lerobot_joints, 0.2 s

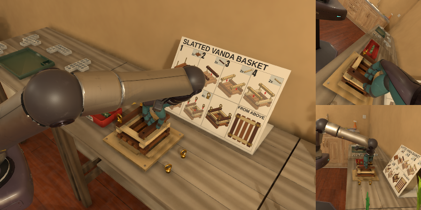R joints 49 56 53 71 -7 84 -109, 543 -92 107, 0 1 -100, -26 97 1, 13, tips 15 32 124, 23 60 125, 6 60 125, -10 43 56, -22 42 51. Torso joints 579. Base. Camera 189 -617 672, 46 65 -61, 81 -58 -1
{"j1.pos": 48.9, "j2.pos": 55.7, "j3.pos": 53.4, "j4.pos": 70.7, "j5.pos": -6.9, "j6.pos": 84.0, "j7.pos": -109.0, "grip.pos": 13, "thumb_x.pos": 14.7, "thumb_y.pos": 32.3, "thumb_z.pos": 123.9, "index_x.pos": 23.0, "index_y.pos": 60.3, "index_z.pos": 125.0, "middle_x.pos": 6.3, "middle_y.pos": 60.1, "middle_z.pos": 125.1, "ring_x.pos": -10.2, "ring_y.pos": 42.8, "ring_z.pos": 56.2, "little_x.pos": -22.0, "little_y.pos": 42.0, "little_z.pos": 50.9, "t1.pos": 579.5, "forward.pos": 0.0, "left.pos": 0.0, "turn_left.pos": 0.0}

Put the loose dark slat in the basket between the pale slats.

{"j1.pos": 48.8, "j2.pos": 56.2, "j3.pos": 53.1, "j4.pos": 71.0, "j5.pos": -7.2, "j6.pos": 83.3, "j7.pos": -109.3, "grip.pos": 0, "thumb_x.pos": 15.8, "thumb_y.pos": 48.7, "thumb_z.pos": 118.5, "index_x.pos": 22.7, "index_y.pos": 52.8, "index_z.pos": 123.0, "middle_x.pos": 5.7, "middle_y.pos": 51.5, "middle_z.pos": 121.7, "ring_x.pos": -10.5, "ring_y.pos": 42.3, "ring_z.pos": 56.0, "little_x.pos": -21.5, "little_y.pos": 41.5, "little_z.pos": 51.2, "t1.pos": 579.5, "forward.pos": 0.0, "left.pos": 0.2, "turn_left.pos": 0.0}
